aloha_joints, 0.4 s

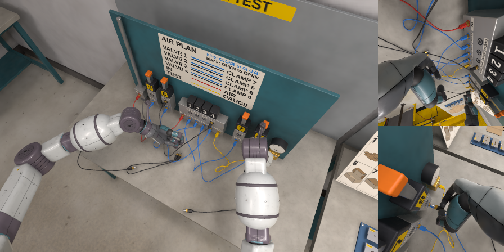R joints 98 38 -51 75 50 -98 120, 939 -314 931, 28 47 -84, 7 -88 -47, 0, tips 24 43 133, 27 70 135, 9 56 78. L joints 93 37 -58 93 95 -60 145, 831 -29 975, 21 -98 -4, 0 -4 100, 8, tips 24 -38 133, 26 -79 135, 9 -54 93. Torso joints 379. Base. Camera 467 -288 1949, 40 25 -88, 48 -87 -3
[1.625, 0.638, -1.018, 1.620, 1.650, -1.053, 2.531, 0.07, 0.024, -0.038, 0.133, 0.026, -0.079, 0.135, 0.009, -0.054, 0.093, 1.719, 0.656, -0.893, 1.310, 0.877, -1.706, 2.089, 0.00, 0.024, 0.043, 0.133, 0.027, 0.070, 0.135, 0.009, 0.056, 0.078, 0.379, 0.000, 0.000, 0.000]

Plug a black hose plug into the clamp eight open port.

[1.625, 0.638, -1.018, 1.620, 1.650, -1.053, 2.530, 0.07, 0.024, -0.038, 0.133, 0.026, -0.078, 0.135, 0.009, -0.054, 0.092, 1.723, 0.649, -0.894, 1.291, 0.876, -1.694, 2.068, 0.00, 0.025, 0.047, 0.132, 0.028, 0.065, 0.132, 0.009, 0.056, 0.079, 0.379, 0.000, 0.000, 0.000]
